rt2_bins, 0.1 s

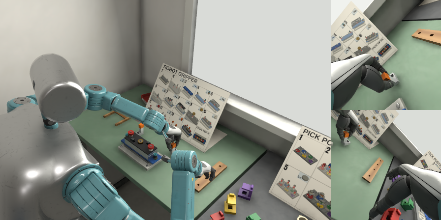R 488 -255 108, 0 0 -100, 100 0 0, 96, tips 15 -12 123, 21 106 124, 4 106 125. L 604 2 50, 0 0 -100, -100 -5 0, 5, tips 15 -32 124, 16 -59 125, 6 -44 70. Base. Camera -133 -734 970, 56 60 -57, 75 -67 3

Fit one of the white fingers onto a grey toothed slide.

0 128 128 128 128 128 128 0 128 128 128 128 128 128 128 128 128 123 131 141 128 128 128 255 128 128 128 128 128 128 128 128 127 128 128 128
